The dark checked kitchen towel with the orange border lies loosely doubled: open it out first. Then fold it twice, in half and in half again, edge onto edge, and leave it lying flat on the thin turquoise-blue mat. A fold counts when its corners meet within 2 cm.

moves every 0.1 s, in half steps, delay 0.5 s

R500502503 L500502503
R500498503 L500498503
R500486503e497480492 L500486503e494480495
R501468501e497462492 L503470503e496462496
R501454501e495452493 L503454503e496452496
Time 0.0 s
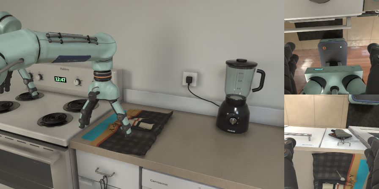C519 R469597431500600500407500538152t500408677i515590678m485590678e417527360 L366581482500600500593500462152t500592677i515409678m485409678e294528434

R501450501e495454493 L500450503e497454494
R500454503e495456493 L500454503e497454494
R500460503e497456492 L500460503e494454495
R500462503e497456492 L501462501e494454495
R501462501e497456492 L500462503e494454495
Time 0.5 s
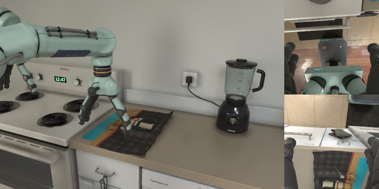C519 R469590431500600500407500538152t500408677i515590678m485590678e417521360 L366574482500600500593500462152t500592677i515409678m485409678e295522434

R500462503e495456493 L500462503e494454495
R500468503e497456492 L502468504e493454496
R502484504e497464492 L503482503e490462496
R503498503
hold
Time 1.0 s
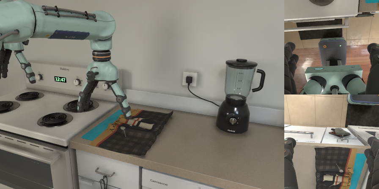C519 R468580431500600500407500538152t500408677i515590678m485590678e417512360 L366563482500600500593500462152t500592677i515409678m485409678e295513434

L500502503
hold
hold
R494520524500516500500t500502500i500498500m500498500 L503516508504510487500t500498500i500502500m500502500
R487538547500534500500t500505500i500495500m500495500 L506530514506522473500t500494500i500506500m500506500
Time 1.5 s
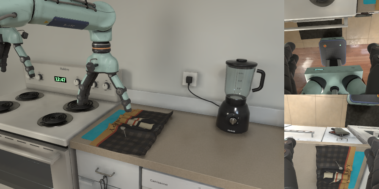C519 R469574431500600500407500538152t500408677i515590678m485590678e417503361 L366558482500600500593500462152t500592677i515409678m485409678e294504434

R480548563500542500500 L506538517508528464500t500491500i500509500m500509500
R481550566500544500500t500504500i500496500m500496500 L509538517510528463500t500490500i500510500m500510500
R482552565500546500500t500506500i500495500m500495500 L512538514514530461500t500490500i500510500m500510500
R482552565500546500500t500508500 L512540514517530461500t500492500i500510500m500510500
R481550566500546500500t500509500i500495500m500495500 L508542515518528462500t500493500i500504500m500504500
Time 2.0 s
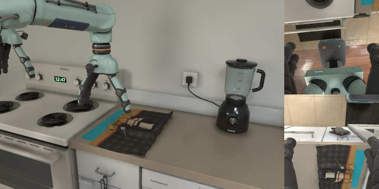C519 R467578435500600500412500548152t500411677i515587678m485587678e418505363 L367561483509600502589493455152t500589677i515412678m485412678e288503434

R481550566501548499500t500508499i500494499m500494499 L508542515519528461500t500494500i500504500m500504500
R482552567501548499500t500507499i500491499m500491499 L511544515521528462500t500494500i500506500m500506500
R482550562503544500500t500506500i500490500m500490500 L509542514521524465500t500493500i500510500m500510500
R486544555501538501500t500506500i500495500m500495500 L509536514521520468500t500493500i500511500m500511500
R488538549501534501500t500506500i500495500m500495500 L508532512520516472500t500493500i500511500m500511500
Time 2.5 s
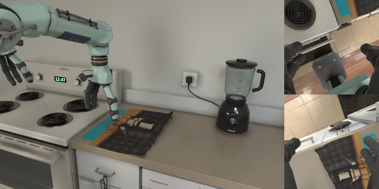C519 R462589450500600499436500577138t500420677i515581679m485581679e421508374 L370569486538592507571475434126t500576677i515427678m485427678e273500433

R488536546501532499500t500506500i500494500m500494500 L506530511519514474500t500494500i500510500m500510500
R489532539501526499500t500506500i500495500m500495500 L505528513517512478500t500494500i500511500m500511500
R490526534500522500500t500506500i500495500m500495500 L503524511513510482500t500493500i500505500m500505500
R493524529500520500500t500499500i500495500m500495500 L506520508512508484500t500492500i500505500m500505500
R493524529500520500500t500499500i500495500m500495500 L506520508512508484500t500492500i500504500m500504500
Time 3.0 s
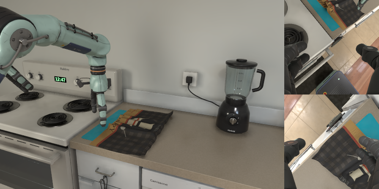C519 R457602467499600500474500596114t500432677i515569678m485569678e422514390 L373579490567573511544472415103t500564677i515439678m485439678e259501434

R493522529500520500500t500501500 L506522508513508485500t500500499e470520530
R493522529500518500500t500505500i500495500m500495500 L505520507512508487500t500501500i500501500m500501500e469524534
R494522524501516499500t500504500i500495500m500495500 L506518505511506488500t500498500i500503500m500503500e465530539
R495518523503514500500t500503500i500495500m500495500 L505516507511504488500t500493500i500505500m500505500e460538542
R494516522501514501500t500503500 L505516507511504488500t500490500
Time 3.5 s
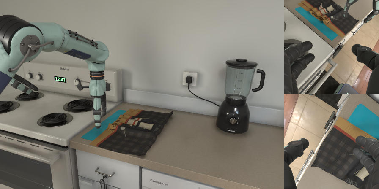C519 R455608475500600499495501600102t500436677i515561678m485561678e422518398 L375584492579559513532477408082t500554677i515450678m485450678e253505441

R495516523500514500500t500503500i500498500m500498500 L505516507509506490500t500495500i500505500m500505500
R495520523500514500500t500503500 L506516508509506490500t500495500i500504500m500504500
R494520522500514500500t500499500i500499500m500499500 L503514508509506490500t500492499i500506499m500506499
R495518520500514500500t500509500i500492500m500492500 L503514508508504488500t500477495i500517497m500517497
R494518522500514500500t500502500i500498500m500498500 L503514508511504488500t500499500i500502500m500502500
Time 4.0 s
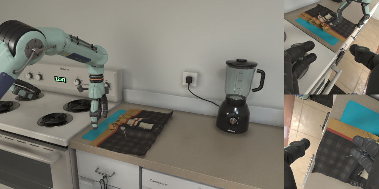C519 R453613481500600500509500600092t500441677i515555678m485555678e421521402 L376588492585550515526484405074t500550677i515454678m485454678e247512450

R496520526500518500500t500505500i500497500m500497500 L505516510512504487500t500502501i500501501m500501501
R494522530500520500500t500504500i500496500m500496500 L505518510513504485500t500505502i500498501m500498501e460622556
R492526530500520500500t500501500i500499500m500499500 L508520510515504484500i500500501e470620548
R491522527500516500500t500501500 L506518508513504485500t500499500m500501500e476604535
R497514516500510500500 L504512504e487560518
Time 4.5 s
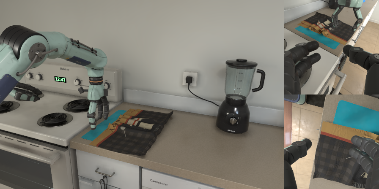C519 R451617486500600500523500597080t500447677i515550678m485550678e420525408 L377592494591540515520491402042t500532674i515467677m485467677e231538470

Ri500501500m500501500 Li500500499e493520505
Le496502499
Le499502499
Le496502499
Le497498497
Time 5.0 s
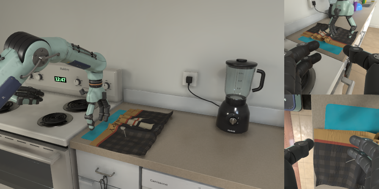C519 R449622492500600499537501593077t500449677i515549678m485549678e419529414 L378595496595527516516500401050t500537676i515464679m485465678e225563481

Le497496497
hold
hold
hold
hold
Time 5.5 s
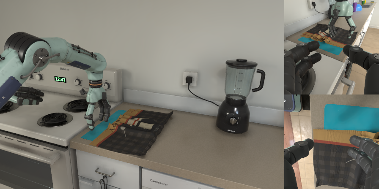C519 R449622492500600500538500593077t500449677i515549678m485549678e419529414 L378595495595527516516500401050t500537676i515464678m485465678e225563481

R502504504 L502504504
R503506506 L502506504
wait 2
L500504503501500499500
hold
R500504503t500499500i500501500m500501500
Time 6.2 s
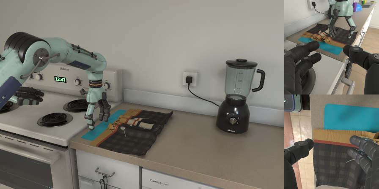C519 R450622493500600500538500593077t500449677i515549678m485549678e419529414 L378595496595527516516500401050t500537676i515464678m485465678e225563481

R504520496501504499500
R509540487504508498500 L501502501
R513554485504510498500
R511554488503508500500
R505546494503504500500
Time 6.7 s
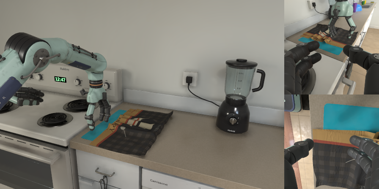C519 R450622493500600500538500593077t500449677i515549678m485549678e419529415 L378595496595527516516500401050t500537676i515464678m485465678e225565481

R503532500501502499500
R500520503
hold
hold
hold
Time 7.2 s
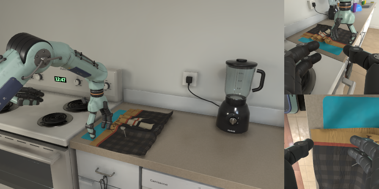C519 R452633489501600503544497590079t500449677i515550678m485550678e421529413 L378595496595527516516500401050t500537676i515464678m485465678e225565481

R501504501
R501508501
R501512501
R500516503
R500516503
R500514503
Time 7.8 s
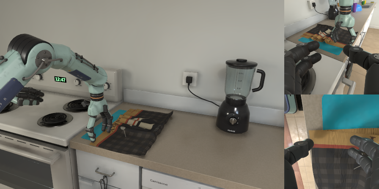C519 R452635489502600503544497590079t500449677i515550678m485550678e421530414 L378595496595527516516500401050t500537676i515464678m485465678e225565481

R501514501
R501514501
R503516503
R502516504
R501502501
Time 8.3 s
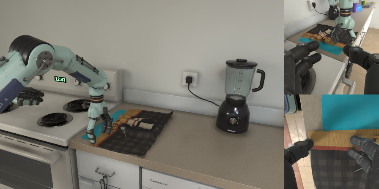C519 R452638489502600503544497590079t500449677i515550678m485550678e422531414 L378595496595527516516500401050t500537676i515464678m485465678e225565481

hold
hold
R500504503
hold
Ri500501500
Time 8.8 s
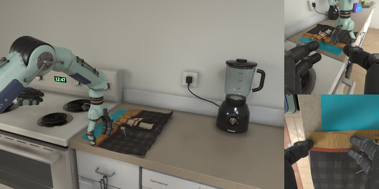C519 R452640489502600503544496590079t500448677i515549678m485549678e422532415 L378595495595527516516500401050t500537676i515464678m485465678e225565481

hold
hold
R501506501499500501500
R501508501m500501500
Ri500501501
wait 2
R500508503500500500500
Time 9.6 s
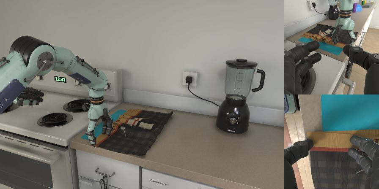C519 R452640489502600503544497590079t500448677i515550678m485550678e422532415 L378595496595527516516500401050t500537676i515464678m485465678e225565481

hold
R501508501500500500500m500501501
Ri500501500
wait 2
R502510504
R503510506t500505500i500496500m500496500
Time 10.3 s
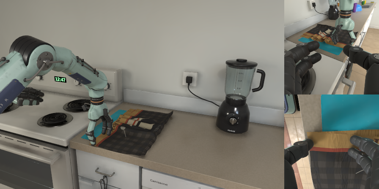C519 R452640489502600504544496590079t500448677i515550678m485550678e422531414 L378595496595527516516500401050t500537676i515464678m485465678e225565481

R505510507t500510499i500493499m500493499
R506510508t500514499i500490499m500490499
R505510507500500500500t500513499i500490499m500490499
R503510506t500512499i500489499m500489499
R503510506t500510498i500490499m500490499
R505508507500500500500t500509498i500490499m500490499
R505508507t500507499m500492499
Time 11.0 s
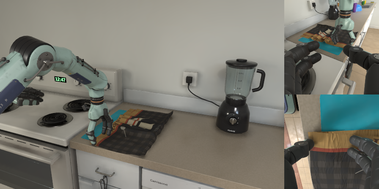C519 R452640490502600504544496590070t500454676i515546678m485546678e422532415 L378595496595527516516500401050t500537676i515464678m485465678e225565481

R503508506500500500500t500505500i500494500m500493500
R505508507t500502501i500497501m500497501
R506508508t500500501i500500501m500499501
R506508508501500499500t500502501i500499501m500499501
R506508508t500504500i500498500m500498500
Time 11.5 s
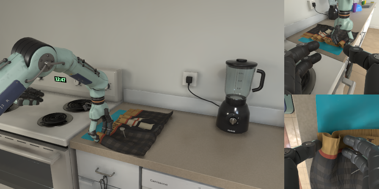C519 R453640492502600505544495590039t500470674i515532676m485532677e422533416 L378595496595527516516500401050t500537676i515464678m485465678e225565481

R506510508t500505500i500497500m500497500
R506510508t500506499i500496499m500496499
R506510508501500499500t500506498i500495499m500495499
R506510508504500498500t500507498i500495499m500495499
R506508508t500506499i500496500m500495500
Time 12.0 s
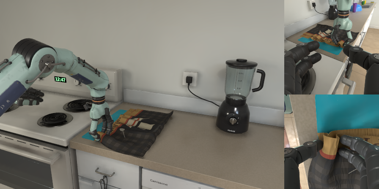C519 R453640493502600505544494590035t500471675i515528677m485528677e422533416 L378595496595527516516500401050t500537676i515464678m485465678e225565481

R506508508504500498500t500507499i500496500
R506508508t500507498i500495499m500495499
R505508507503500497500t500507499i500495499m500495499
R505508507t500506499i500495499m500495499
R506506508t500506499
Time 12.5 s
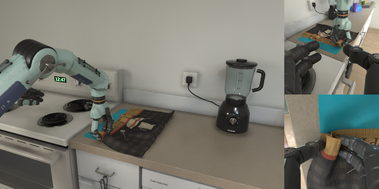C519 R454640494503600507544493590023t500477674i515522676m485523676e423534416 L378595496595527516516500401050t500537676i515464678m485465678e225565481

R506506508t500505499i500496500m500496500
R506504508t500505499i500496500
R506504508i500495499m500496499
R506504508t500506499i500495499m500495499
R505504507t500506498
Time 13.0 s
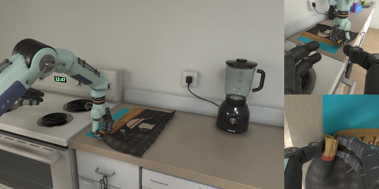C519 R454640496504600509544490589012t500483674i515518676m485517676e422534416 L378595496595527516516500401050t500537676i515464678m485465678e225565481

R505504507t500507498i500495499
Ri500495499m500495499
hold
R502508504t500506498i500495498m500495498
Rm500495498
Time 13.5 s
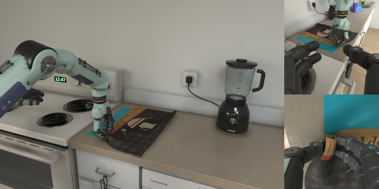C519 R456640497504599509544490589008t500484674i515515676m485515676e423535418 L378595496595527516516500401050t500537676i515464678m485465678e225565481

hold
R501502501
R504492501i500495499
R507480501
R511466499
R511462497i500495498m500494498
